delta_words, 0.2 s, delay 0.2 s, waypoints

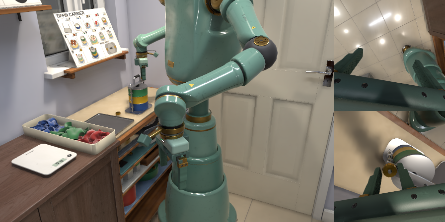R -157 512 1715, 0 100 0, 26 0 -97, 35. L 2 480 677, 0 100 0, -41 0 91, 110. Base. Camera 1489, -1 40 92, 100 3 0

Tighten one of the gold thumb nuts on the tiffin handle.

R right 1 cw 7 close 13 L down 1 B500500500
